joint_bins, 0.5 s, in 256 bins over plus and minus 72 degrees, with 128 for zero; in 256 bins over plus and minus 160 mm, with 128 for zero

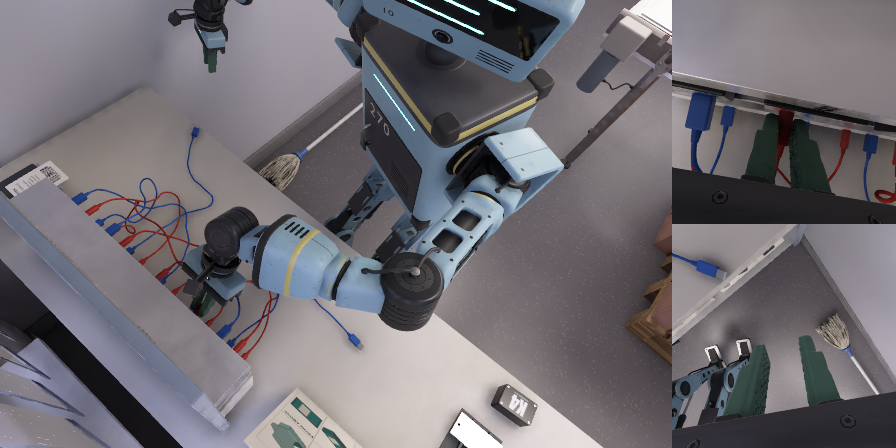R joints 129 87 -117 112 -92 83 -155, 380 -483 156, 9 0 -100, 0 -100 0, 27. L joints 112 27 -104 83 -110 75 -97, 627 189 175, 44 18 -88, 40 -92 1, 12. Torso joints 489. Base. Camera 623 493 1008, -34 -38 -86, -88 45 15

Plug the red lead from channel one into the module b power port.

128 129 128 129 128 128 128 62 129 129 128 132 129 130 130 0 128 128 128 128
